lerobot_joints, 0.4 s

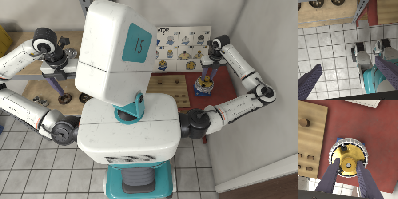R joints 86 72 -74 98 -90 102 -157, 437 -424 130, 0 0 -100, 4 -100 0, 40. L joints 134 60 -78 125 -39 114 -101, 231 240 331, 0 0 -100, 0 -100 0, 128. Torso joints 307. Base. Camera -215 -67 912, 55 0 -83, -4 -100 -2
{"right_j1.pos": 85.5, "right_j2.pos": 72.5, "right_j3.pos": -74.2, "right_j4.pos": 97.9, "right_j5.pos": -89.9, "right_j6.pos": 101.5, "right_j7.pos": -157.2, "right_grip.pos": 31, "left_j1.pos": 134.2, "left_j2.pos": 60.4, "left_j3.pos": -77.6, "left_j4.pos": 125.3, "left_j5.pos": -38.7, "left_j6.pos": 114.1, "left_j7.pos": -100.7, "left_grip.pos": 100, "t1.pos": 306.8, "forward.pos": 0.0, "left.pos": 0.0, "turn_left.pos": 0.0}

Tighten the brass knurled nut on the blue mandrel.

{"right_j1.pos": 85.4, "right_j2.pos": 72.4, "right_j3.pos": -74.1, "right_j4.pos": 97.8, "right_j5.pos": -89.9, "right_j6.pos": 101.5, "right_j7.pos": -160.0, "right_grip.pos": 0, "left_j1.pos": 134.2, "left_j2.pos": 60.4, "left_j3.pos": -77.6, "left_j4.pos": 125.3, "left_j5.pos": -38.7, "left_j6.pos": 114.1, "left_j7.pos": -100.7, "left_grip.pos": 100, "t1.pos": 306.8, "forward.pos": 0.0, "left.pos": 0.1, "turn_left.pos": 0.0}
